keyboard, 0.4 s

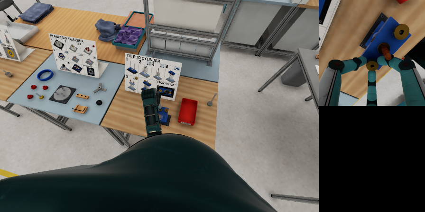R -37 760 428, 0 100 0, -15 0 -99, 27, tips 0 -22 152, 19 11 151, -19 11 151. Base. Camera 1720, 0 87 50, 100 0 0

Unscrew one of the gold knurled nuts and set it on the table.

> f2 e35 z4 thumb 0 -1 1 index 1 1 1
